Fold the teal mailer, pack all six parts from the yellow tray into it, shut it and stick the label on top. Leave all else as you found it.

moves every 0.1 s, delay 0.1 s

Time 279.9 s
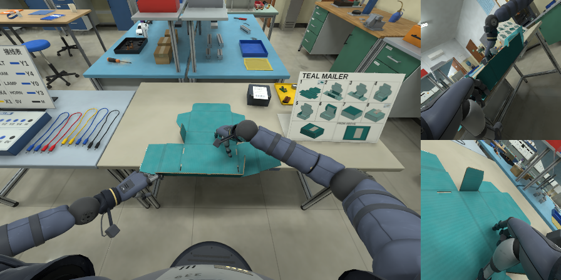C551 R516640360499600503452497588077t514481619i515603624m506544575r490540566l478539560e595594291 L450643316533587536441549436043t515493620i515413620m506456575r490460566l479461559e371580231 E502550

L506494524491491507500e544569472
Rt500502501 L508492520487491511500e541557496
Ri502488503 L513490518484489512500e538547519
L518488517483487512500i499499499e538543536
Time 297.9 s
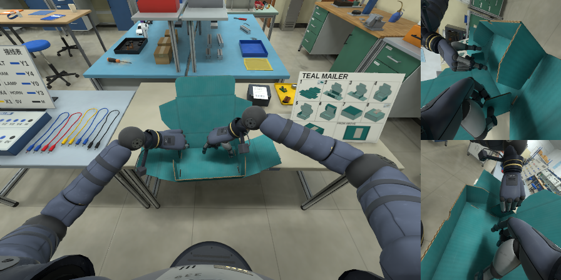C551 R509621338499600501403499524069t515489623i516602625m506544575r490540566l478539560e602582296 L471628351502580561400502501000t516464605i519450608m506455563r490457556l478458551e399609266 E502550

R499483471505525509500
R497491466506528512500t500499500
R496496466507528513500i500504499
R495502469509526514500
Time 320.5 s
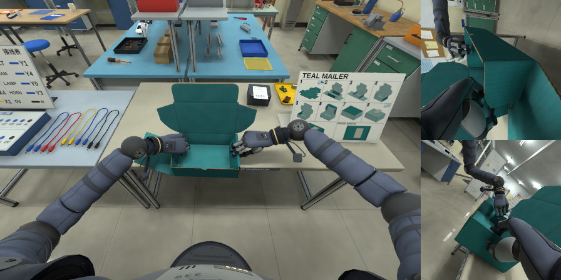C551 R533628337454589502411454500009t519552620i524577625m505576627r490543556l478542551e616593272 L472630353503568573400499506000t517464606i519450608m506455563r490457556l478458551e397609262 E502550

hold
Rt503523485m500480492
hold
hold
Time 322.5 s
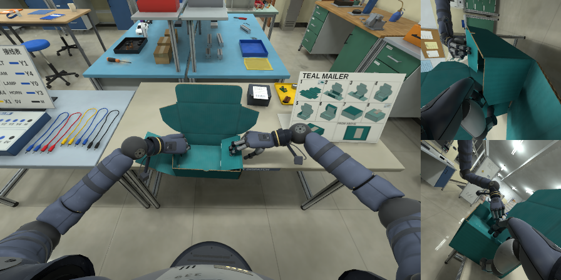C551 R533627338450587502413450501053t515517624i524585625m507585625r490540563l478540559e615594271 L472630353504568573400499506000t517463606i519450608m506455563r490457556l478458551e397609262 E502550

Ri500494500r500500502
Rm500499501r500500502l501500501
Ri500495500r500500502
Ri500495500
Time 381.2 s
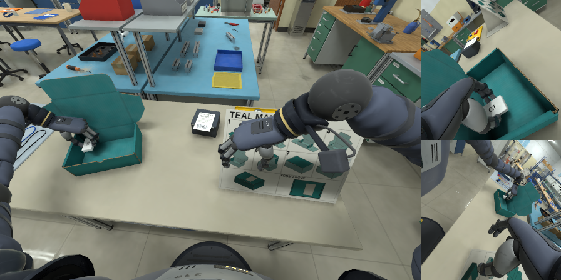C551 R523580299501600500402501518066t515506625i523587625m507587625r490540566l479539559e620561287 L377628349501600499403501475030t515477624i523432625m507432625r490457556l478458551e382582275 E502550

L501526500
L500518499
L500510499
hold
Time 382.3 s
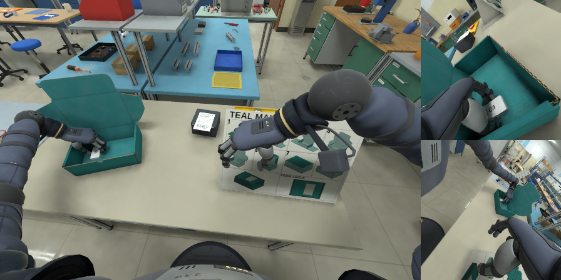C551 R523580299501600500402501518066t515506625i523587625m507587625r490540566l479539559e620561287 L378638349501600500403500475034t515480624i523430625m507431625r490457556l478458551e384585276 E502550

Lt500504500i500496500m500496500
Lt500505500i500495500m500494500r500502504l501502503
Li500496500r500501504l501503504
Lr500502507l500501504
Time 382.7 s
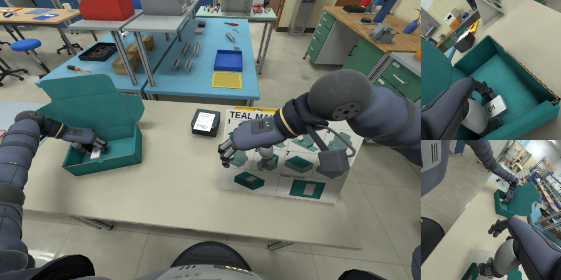C551 R523580299501600500402501518066t515506625i523587625m507587625r490540566l479539559e620561287 L378638349500600500403500475044t515484624i523425625m506425625r490459559l479460553e384585276 E502550

Lt500499500l500501502
L500496500t500499500r500501505l500500502
L500478498r500500502
L501458496t500499500r500500502l500500502
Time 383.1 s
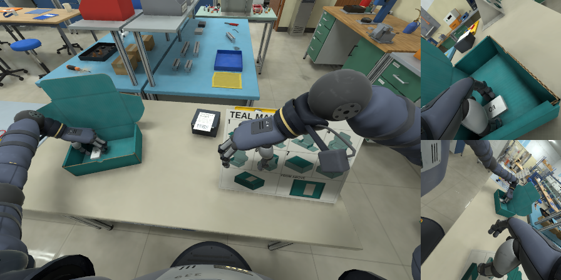C551 R523580299501600500402501518066t515506625i523587625m507587625r490540566l479539559e620561287 L378635348501600500403501475044t515484624i523424625m506424625r490460565l478460556e383584275 E502550

L502449495
L506448493500499500500l501500502
L518452488500494500500e483489476
L531457481500489500500
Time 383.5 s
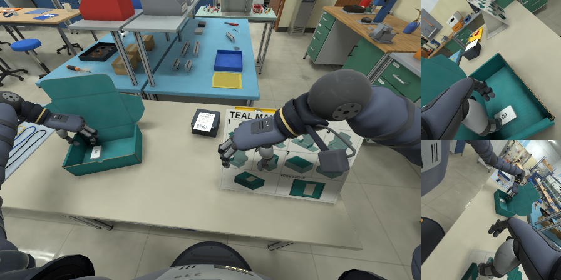C551 R523580299501600500402501518066t515506625i523587625m507587625r490540566l479539559e620561287 L381613345500600500404500471044t515483624i523424625m506424625r490460566l479460558e377579268 E502550

L540462475500485499500l500501501
L542467474500485499500
L528481483500490499500
L511494495
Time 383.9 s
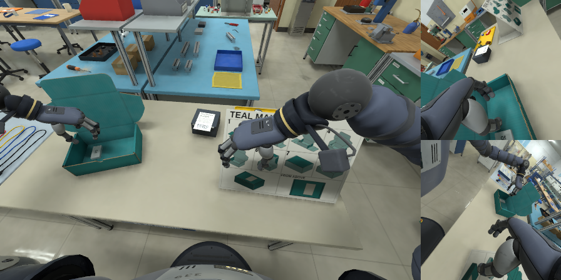C551 R523579299501600500402501518066t515506625i523587625m507587625r490540566l479539559e620561287 L396600336499600501411499454044t515483624i523424625m506424625r490460566l478461559e370574253 E502550

hold
hold
hold
L500499499
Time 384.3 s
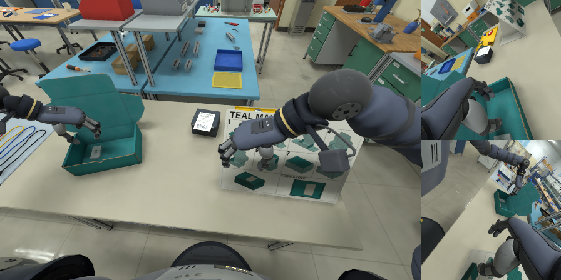C551 R523580299501600500402501518066t515506625i523587625m507587625r490540566l479539559e620561287 L397600336500600500412500453044t515483624i523424625m506424625r490460566l478461559e371574253 E502550

L500499499
L499500499
L499500499
hold
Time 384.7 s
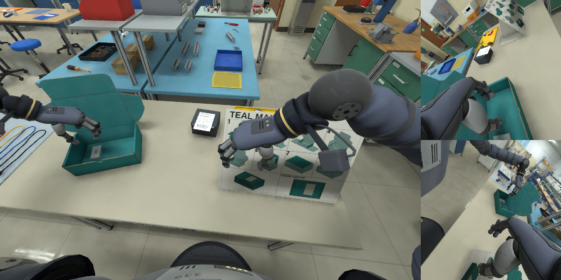C551 R523580299501600500402501518066t515506625i523587625m507587625r490540566l479539559e620561287 L397600336500600500412500453044t515483624i523424625m506424625r490460566l478461559e370574252 E502550

hold
hold
B500500498
B500500491
B500500481
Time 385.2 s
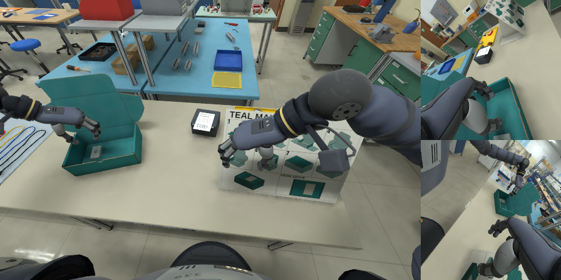C551 R523579299501600500402501518066t515506625i523587625m507587625r490540566l479539559e620561288 L397599336500600500412500453044t515483624i523424625m506424625r490460566l478461559e370574251 E502550

B500500470
R502500500 L502500501 B500500460
B500500451
B500500444
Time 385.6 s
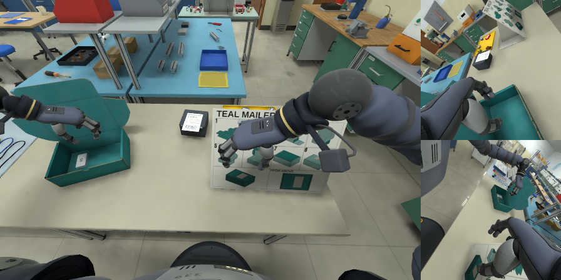C551 R524579299501600500402501518066t515506625i523587625m507587625r490540566l479539559e619560289 L397600336500600500412500453044t515483624i523424625m506424625r490460566l478461559e370574250 E502550

L501499500 B500500437
B500500431
L501500500 B500500425
L501500500 B500500422
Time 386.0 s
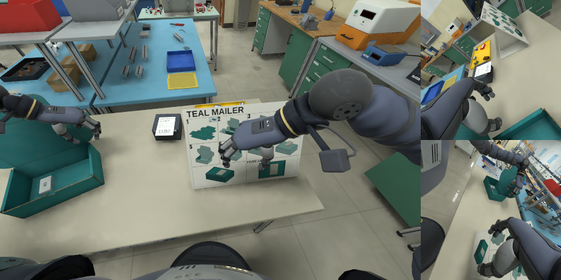C551 R524579299501600500402501518066t515506625i523587625m507587625r490540566l479539559e620561287 L397599336500600500412500453044t515483624i523424625m506424625r490460566l478461559e371574253 E502550

R501500499 B500500420
B500500419
B500500419
B500500420
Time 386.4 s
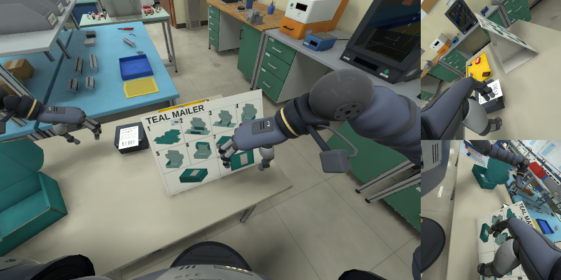C551 R524580299501600500402501518066t515506625i523587625m507587625r490540566l479539559e618561290 L397599336500600500412500453044t515483624i523424625m506424625r490460566l478461559e369574249 E502550

B500500423
B500500428
B500500434
B500500440
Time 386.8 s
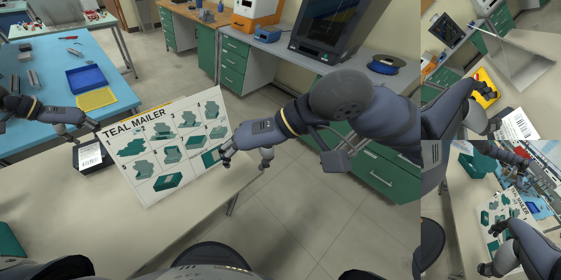C551 R524580299500600500402501518066t515506625i523587625m507587625r490540566l479539559e619561289 L397599336500600500412500453044t515483624i523424625m506424625r490460566l478461559e370574250 E502550

B500500448
B500500456
R499500500 L499500499 B500500465
B500500475
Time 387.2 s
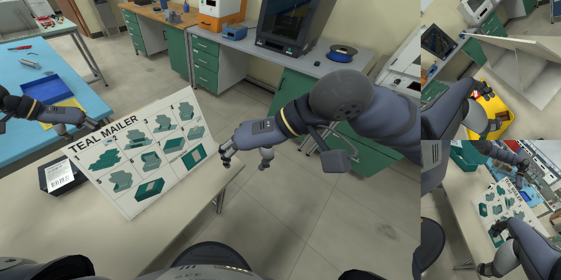C551 R524580299500600500402501518066t515506625i523587625m507587625r490540566l479539559e620561286 L397599336500600500412500453044t515483624i523424625m506424625r490460566l478461559e370574253 E502550

L499500499 B500500486
R499499500 L498500499
hold
hold
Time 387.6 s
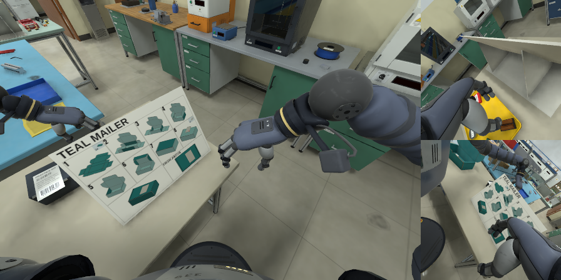C551 R523579299501600500402501518066t515506625i523587625m507587625r490540566l479539559e620560287 L396599336500600500412500453044t515483624i523424625m506424625r490460566l478461559e370574252 E502550

hold
hold
L493507524503491503500t500506500i500493500m500494500
L485515549505482505500t500514500i500485500m500485500
L481517560506478506500t500516500i500484500m500484500
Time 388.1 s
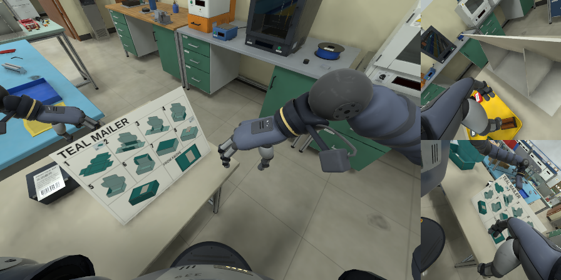C551 R523579299501600500402501518066t515506625i523587625m507587625r490540566l479539559e620561287 L394601343497600503416499446051t515486624i524420625m507420625r490460566l478461559e372576258 E502550

L481516561507478507500
L480516561508478508500
L480517560508478508500t500501500
L482520554507480507500
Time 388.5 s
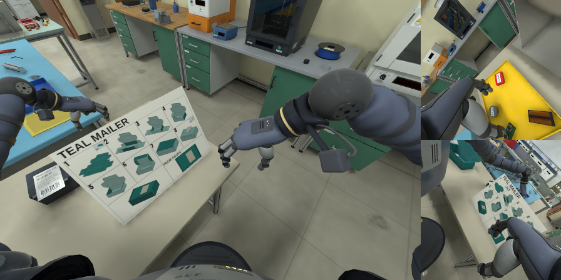C551 R523579299501600500402501518066t515506625i523587625m507587625r490540566l479539559e620560287 L385609369486599509438498422078t515500624i524407625m507407625r490460566l478461559e381581274 E502550

L485525545506483506500
L491532527504489504500
L496534511
L498523502502499501500
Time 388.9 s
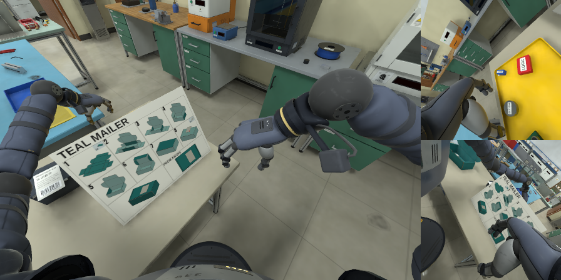C551 R523579299501600500402501518066t515506625i523587625m507587625r490540566l479539559e620560287 L379623384478597511455499410078t515500624i524407625m507407625r490460566l478461559e388585281 E502550

hold
hold
hold
hold
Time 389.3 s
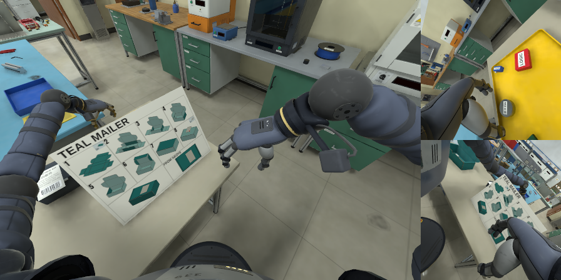C551 R523579299501600500402501518066t515506625i523587625m507587625r490540566l479539559e620560287 L379624385477597512456501410078t515500624i524407625m507407625r490460566l478461559e388586281 E502550

hold
L501500500
L502500501
hold
L500500501
hold
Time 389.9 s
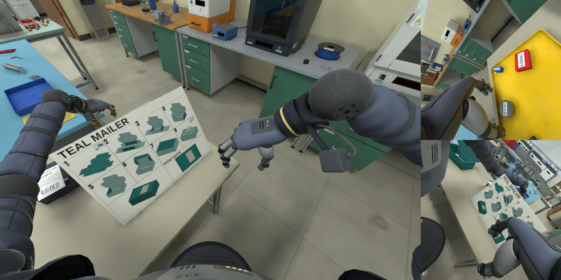C551 R523579299501600500402501518066t515506625i523587625m507587625r490540566l479539559e620560287 L379624385477597512456501410078t515500624i524407625m507407625r490460566l478461559e389586281 E502550

L500500500
L500507500t500498500i500502500m500501500
L499521500t500491501i500505501m500505500r500500498l501499499
L498530500t500497500i500502500m500502500r500499500l501500500
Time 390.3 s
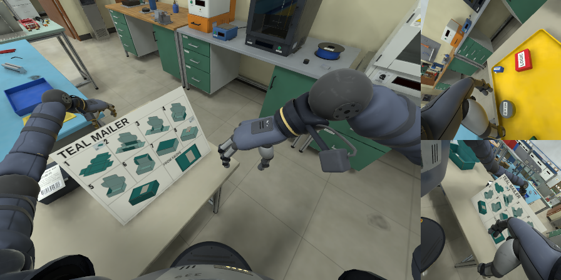C551 R523579299501600500402501518066t515506625i523587625m507587625r490540566l479539559e620560287 L379627385477597512456501410076t515498625i523408625m506407625r490460566l478461559e389587281 E502550

L498528500t500501500i500499500r500500501
L498519500m500498500r500500501l500500501
L499509500m500499500
hold
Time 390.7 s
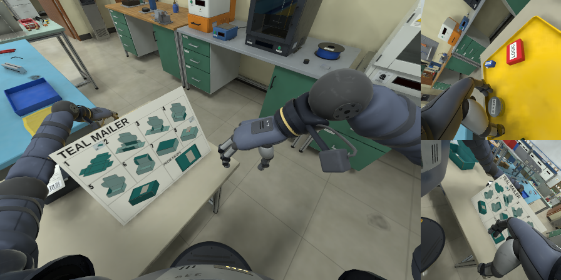C551 R523579299501600500402501518066t515506625i523587625m507587625r490540566l479539559e620560287 L378637385477597512456501410074t515497625i524408626m506408625r490460566l479461560e392589282 E502550

hold
Lt500499500i500503500m500503500
Lt500497500i500504500m500505500
Li500504500m500505500
Lt500497500i500504500m500505500
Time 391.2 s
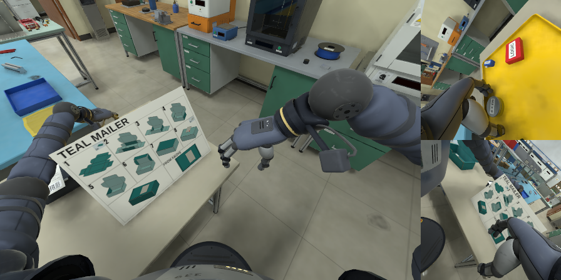C551 R523579299501600500402501518066t515506625i523587625m507587625r490540566l479539559e620560287 L378637385477597512456501410068t515495625i523412625m506413625r490460566l479461560e392589282 E502550

Lt500497500i500504500m500505500
Li500505500m500505500
Lt500497500i500505500m500505500
Lt500497500i500505500m500505500
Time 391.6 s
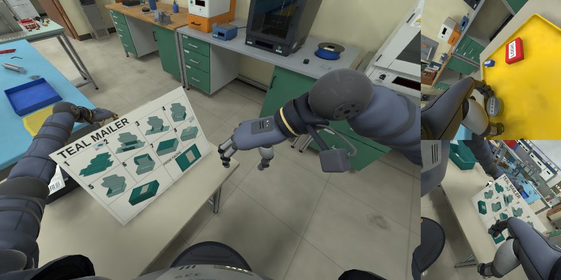C551 R523579299501600500402501518066t515506625i523587625m507587625r490540566l479539559e620560287 L378637385477597512456501410060t515493625i523417625m506418625r490460566l479461560e392589282 E502550

Lt500497500i500505500m500505500
Lt500497500i500505500m500505500
Lt500496500i500505500m500505500
Lt500496500i500505500m500505500
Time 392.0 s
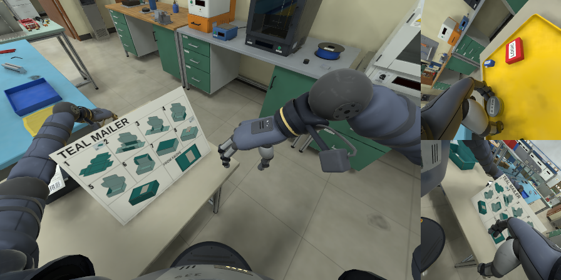C551 R523579299501600500402501518066t515506625i523587625m507587625r490540566l479539559e620560287 L378637385477597512456501410050t515489625i523423626m506425625r490460566l479461560e392589282 E502550

Lt500496500i500505500m500505500
Lt500495500i500505500m500505500
Lt500495500i500505500m500505500
Lt500500499i500501500m500505500
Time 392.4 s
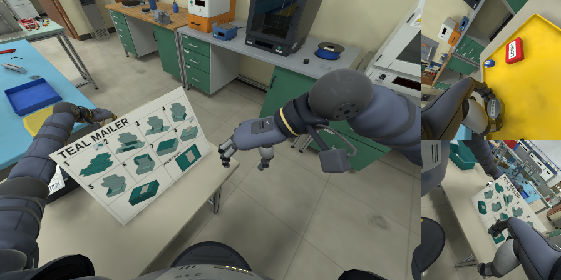C551 R523579299501600500402501518066t515506625i523587625m507587625r490540566l479539559e620560287 L378637385477597512456501410040t515485625i524429626m506430625r490460566l479461560e392589282 E502550

Lt500491499i500504499m500503499r500500499l500500499
Lt501482497i499508498m500506497r500500497l500500497
Lt502474495i499511497m499509496l501500497
Lr500500497
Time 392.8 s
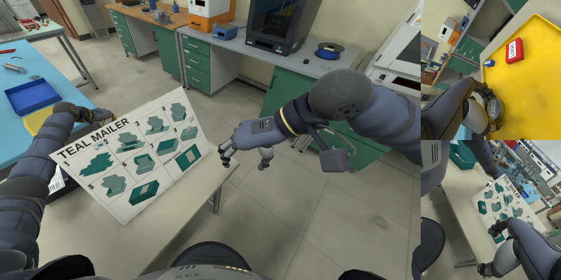C551 R523579299501600500402501518066t515506625i523587625m507587625r490540566l479539559e620560287 L378637385477597512456501410037t515483624i524430625m506432625r490460564l478461558e392589282 E502550

Lt502475494i499513497m500511496r500500497l501499498
Lt502476495l501500498
Lr500500497l500500498
L500498499l500500498
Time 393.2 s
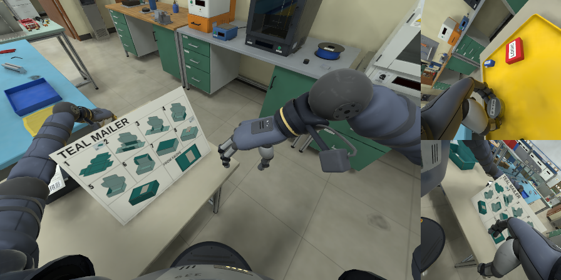C551 R523579299501600500402501518066t515506625i523587625m507587625r490540566l479539559e620560287 L378637385477597512456501410036t515482624i525430625m507432625r490460561l479460555e392589282 E502550

L501487500r500499497l500500498
L502472500500501500500
L504462495500504500500r500499498l500499498
L507460487500507500500
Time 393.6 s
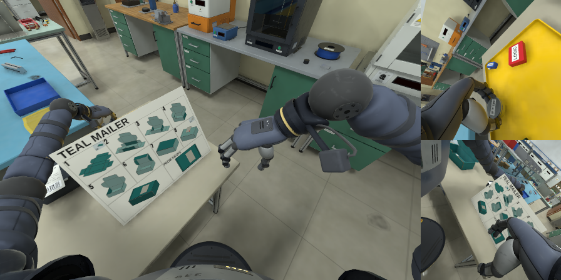C551 R523579299501600500402501518066t515506625i523587625m507587625r490540566l479539559e620560287 L379629385477597512454501411036t515482624i525430625m507432625r490459558l479460553e389587280 E502550

L514468474500515500500
L521479461499522500500r500499499l500499499
L524486454499526500500
L526488452499528499500
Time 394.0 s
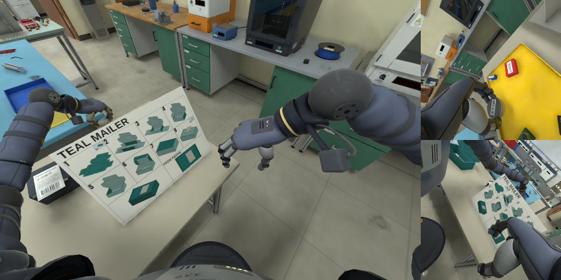C551 R523579299501600500402501518066t515506625i523587625m507587625r490540566l479539559e620560287 L388617370481596518430500428036t515482624i525430625m507432625r490458557l478459551e380585269 E502550

L526489451499528499500r499499499
L525488451499528499500
L524488452500528499500
L523489455500527499500
